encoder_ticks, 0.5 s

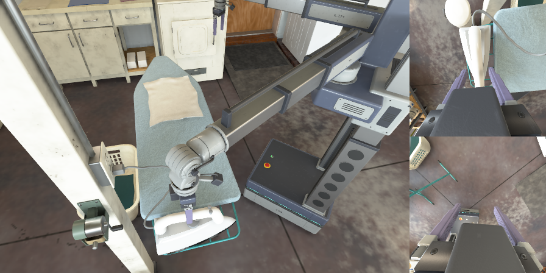R joints 0 180 163 0 -90 0, 793 -169 1031, 0 0 -100, 0 -100 0, 80. L joints 74 178 211 0 -90 -29, 267 930 1030, 0 0 -100, 70 -71 0, 52. Torso joints 780. Camera 66 1171 1691, 35 -58 -74, -85 -53 1
2048,180,163,2048,1024,2048,80,2890,178,211,2048,1026,1714,52,780

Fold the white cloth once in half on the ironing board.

2048,180,163,2048,1024,2048,80,2880,172,205,2048,1026,1719,52,780
